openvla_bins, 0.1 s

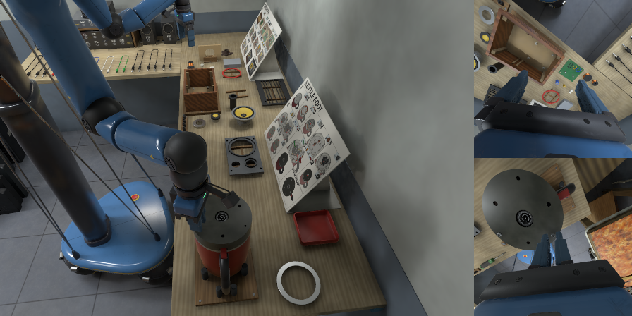R -91 148 688, 0 71 70, -23 69 -69, 14. L -229 -540 1353, 0 71 70, -52 -60 61, 94. Base. Camera 841, 0 -71 -70

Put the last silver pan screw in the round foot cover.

129 126 128 128 118 118 38 128 128 128 128 128 128 255 128 128 128
